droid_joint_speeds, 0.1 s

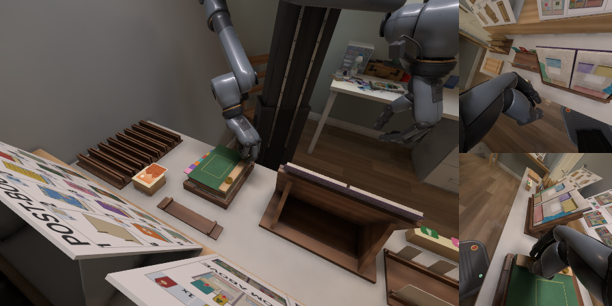R joints -56 28 -23 121 27 -26 -35, 175 -203 84, 0 0 -100, 81 59 0, 11, tips 18 33 123, 25 59 124, 6 62 125, -13 42 60. L joints -1 27 -52 134 3 -113 76, 306 86 271, -44 -8 -90, -83 -34 44, 10, tips 17 -33 124, 25 -60 124, 6 -61 125, -14 -61 121. Torso joints 931. Base. Camera 676 -337 513, -76 12 -64, 9 99 8

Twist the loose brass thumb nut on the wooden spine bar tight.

[0.10, 0.29, -0.07, 0.00, 0.19, 0.07, -0.08, 1.00, -0.005, -0.012, 0.006, 0.000, 0.000, 0.000, 0.000, 0.014, 0.004, 0.000, 0.000, 0.000, 0.00, -0.01, -0.01, 0.00, -0.01, -0.01, 0.00, 0.89, 0.000, 0.000, 0.000, 0.000, 0.000, 0.000, 0.000, 0.000, 0.000, 0.000, 0.000, 0.000, 0.000, 0.000, 0.000, 0.00]
